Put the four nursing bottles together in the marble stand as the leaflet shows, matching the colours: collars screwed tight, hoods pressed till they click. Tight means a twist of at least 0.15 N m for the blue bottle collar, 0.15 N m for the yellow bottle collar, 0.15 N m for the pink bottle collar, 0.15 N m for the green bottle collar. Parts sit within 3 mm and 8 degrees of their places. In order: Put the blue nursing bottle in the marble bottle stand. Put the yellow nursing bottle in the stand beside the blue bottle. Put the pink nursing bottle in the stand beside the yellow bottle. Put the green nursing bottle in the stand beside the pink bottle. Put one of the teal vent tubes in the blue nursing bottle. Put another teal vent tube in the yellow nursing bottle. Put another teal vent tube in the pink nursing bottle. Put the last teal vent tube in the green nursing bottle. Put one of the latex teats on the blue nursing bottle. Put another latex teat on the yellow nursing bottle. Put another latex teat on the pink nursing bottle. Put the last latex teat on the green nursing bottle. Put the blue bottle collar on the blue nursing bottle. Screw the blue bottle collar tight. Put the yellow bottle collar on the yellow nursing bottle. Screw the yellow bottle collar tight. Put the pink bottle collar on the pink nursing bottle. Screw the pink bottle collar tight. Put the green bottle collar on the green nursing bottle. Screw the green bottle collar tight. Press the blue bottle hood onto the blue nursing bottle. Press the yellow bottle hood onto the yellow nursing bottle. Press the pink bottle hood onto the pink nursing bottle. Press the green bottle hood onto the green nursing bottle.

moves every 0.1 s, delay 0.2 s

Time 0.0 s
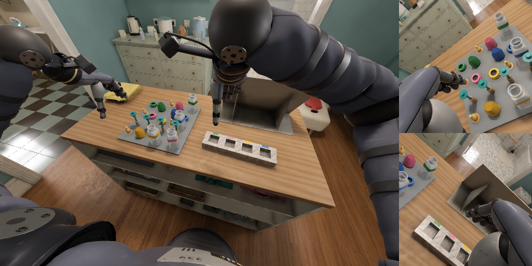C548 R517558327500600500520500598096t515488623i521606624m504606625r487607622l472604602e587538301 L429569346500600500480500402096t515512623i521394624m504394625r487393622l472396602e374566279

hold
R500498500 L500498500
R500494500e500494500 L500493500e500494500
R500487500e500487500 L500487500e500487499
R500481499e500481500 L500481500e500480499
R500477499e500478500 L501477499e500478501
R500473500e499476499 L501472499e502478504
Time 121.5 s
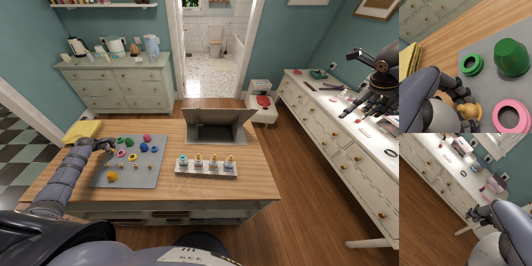C548 R642576343500600500597500524096t515488623i521606624m504606625r487607622l472604602e633541259 L369670368500600500532500405018t515471624i524437626m506437625r490460563l479461557e393609268

Lr500499497l500500498
hold
L501494500
L503485499501502500500r500499498l500499498
L513479496500505500500
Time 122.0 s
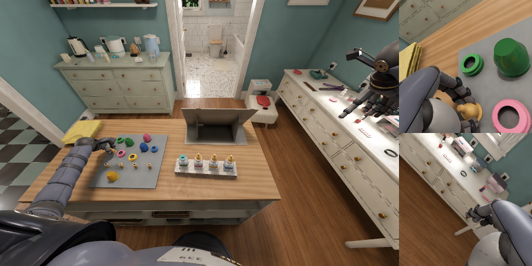C548 R642576343500600500597500524096t515488623i521606624m504606625r487607622l472604602e633541259 L369670368500600500532500405018t515471624i524438625m506438625r490460559l479461553e393609268

L528478493500507500500
L541479490500509500500r499499499l500499499
L547480489500511500500
L550482488500512499500
L551483488499512499500r500498499l500499500e496498491
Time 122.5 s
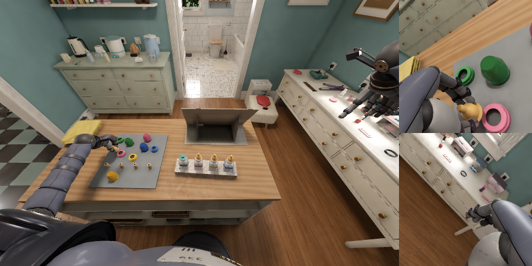C548 R642576343500600500597500524096t515488623i521606624m504606625r487607622l472604602e634541259 L380660365500600500523501403018t515471624i524438625m506438625r490459557l479460551e390608262

L551484488499512499500
L550483489500512500500
L551484488500512500500
L551484488499512499500
L551484488499512499500
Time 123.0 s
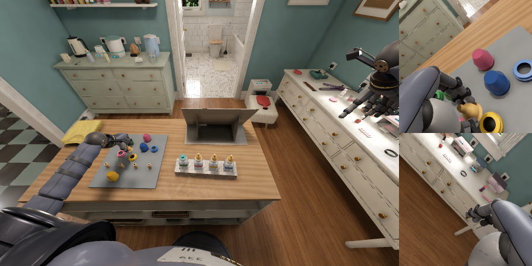C548 R642575343500600499597500524096t515488623i521606624m504606625r487607622l472604602e634541259 L407651359500600501501501400018t515471624i524438625m506438625r490457556l478458551e389608257

L551483489500512499500
L551484488500512499500
L551485488500512500500
L551486488500512500500
L552487488500511499500
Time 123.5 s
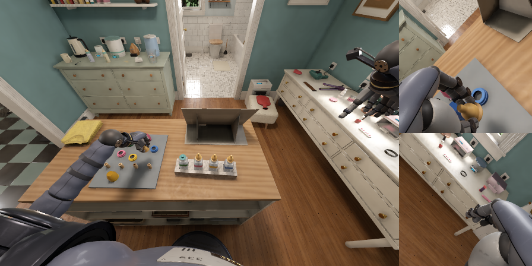C548 R642575343500600500597500523096t515488623i521606624m504606625r487607622l472604602e633541259 L434642352500600500479500402018t515471624i524438625m506438625r490457556l478458551e390609260

L552488488499511499500
L552489488499512500500
L552492488500512500500
L551496488500511499500
L543501490500510499500
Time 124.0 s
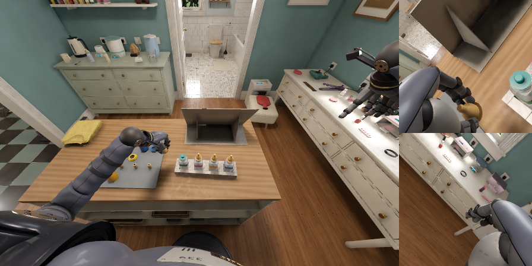C548 R642575343500600500597500523096t515488623i521606624m504606625r487607622l472604602e633541259 L462635346500600500459500409018t515471624i524438625m506438625r490457556l478458551e399614270

L530508493500508500500
L516510496500505500500
L506506498
hold
hold
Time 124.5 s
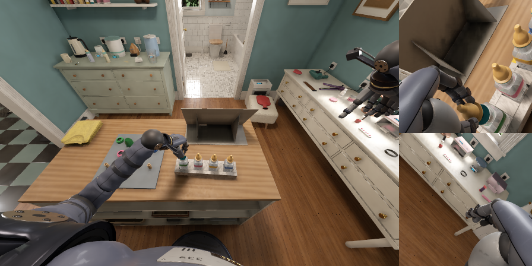C548 R642576343500600500597500524096t515488623i521606624m504606625r487607622l472604602e633541259 L481637342500600500444500417018t515471624i524438625m506438625r490457556l478458551e409619276

hold
L500501500
L500503500
L500505500
L499506500
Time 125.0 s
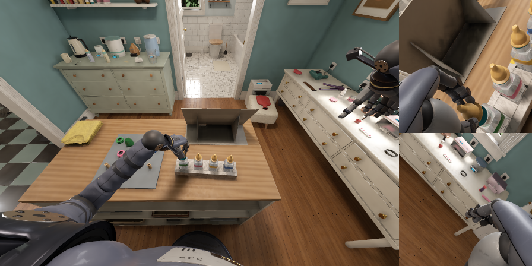C548 R642576343500600500597500524096t515488623i521606624m504606625r487607622l472604602e633541259 L482638341500600500444500417018t515471624i524438625m506438625r490457556l478458551e409619276

L499505500
L500505500
L500505500
L500505500
L500504500
